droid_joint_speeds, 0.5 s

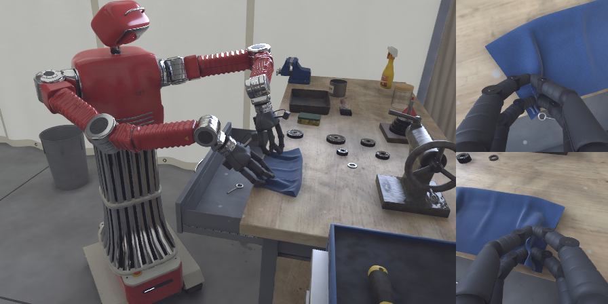R joints 82 -12 -61 46 64 -52 80, 703 244 181, 39 65 -66, 86 -52 0, 0, tips 18 -4 147, 18 6 149, -18 4 146, -18 -13 147. L joints 119 64 -113 108 -101 78 -18, 559 390 174, 30 16 -94, 45 -89 0, 0, tips 18 3 148, 18 -8 148, -18 -1 146, -18 15 146. Torso joints 330. Camera 1447 -352 744, -76 47 -45, 52 85 1

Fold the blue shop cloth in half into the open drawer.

[-0.01, -0.01, -0.01, 0.02, -0.02, 0.00, 0.04, 1.00, 0.000, 0.003, 0.000, 0.000, 0.000, 0.000, 0.000, 0.000, 0.000, 0.000, 0.000, 0.000, -0.01, -0.03, 0.00, -0.02, 0.00, -0.01, 0.01, 1.00, 0.000, -0.004, -0.002, 0.000, 0.006, -0.003, 0.000, 0.004, -0.002, 0.000, -0.005, -0.003, 0.000]
